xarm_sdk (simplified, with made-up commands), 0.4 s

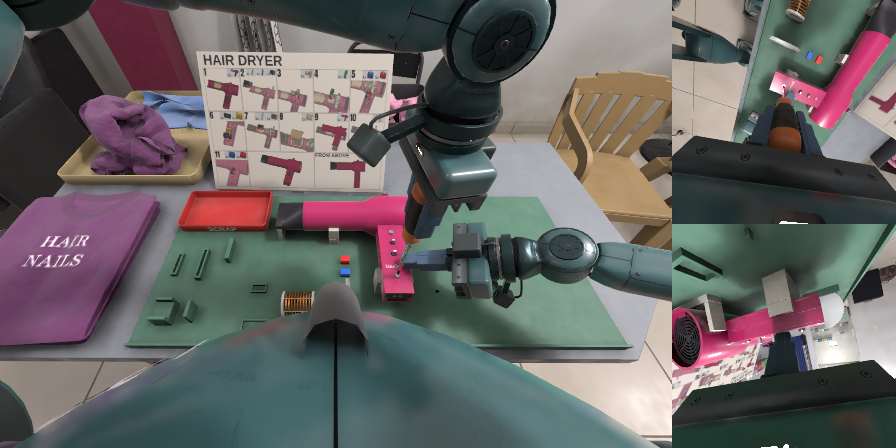R 354 -124 93, 24 86 -46, -96 27 0, 0. L 333 -105 235, 1 -1 -100, 99 15 1, 29. Base. Head 0 52. Camera 104 0 509, 62 0 -78, 0 -100 0
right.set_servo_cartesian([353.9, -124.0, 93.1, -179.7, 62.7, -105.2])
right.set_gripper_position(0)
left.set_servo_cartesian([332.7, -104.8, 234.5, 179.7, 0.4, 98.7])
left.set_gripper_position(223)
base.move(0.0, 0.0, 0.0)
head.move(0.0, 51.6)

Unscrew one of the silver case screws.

right.set_servo_cartesian([353.5, -124.9, 90.1, -180.1, 62.3, -105.5])
left.set_servo_cartesian([330.9, -105.2, 234.5, 179.6, -0.1, 43.7])
left.set_gripper_position(0)
